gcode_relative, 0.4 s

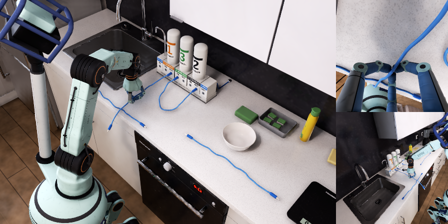R 373 220 934, 1 0 -100, 16 -99 0, 4, tips 0 -10 132, 9 5 132, -9 5 132. Base. Camera -201 -886 2080, 41 58 -71, 81 -58 0

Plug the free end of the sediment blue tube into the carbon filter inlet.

G91 G1 X-35.1 Y-8.7 Z21.2 A0.0 B0.4 C2.0 S4.3
